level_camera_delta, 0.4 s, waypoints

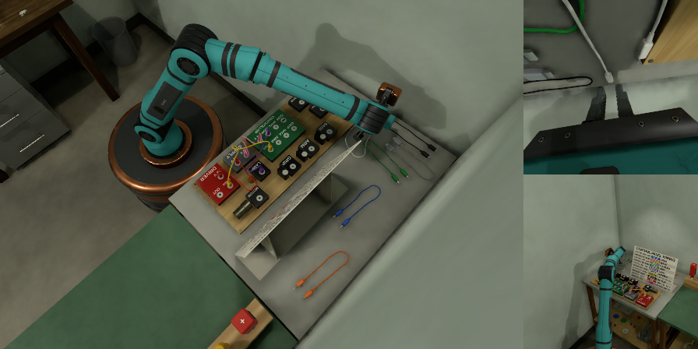R 353 987 688, 38 74 55, -83 0 56, 19. Camera 1019, -6 90 43, 100 7 0

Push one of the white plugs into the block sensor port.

R505525507500498500500
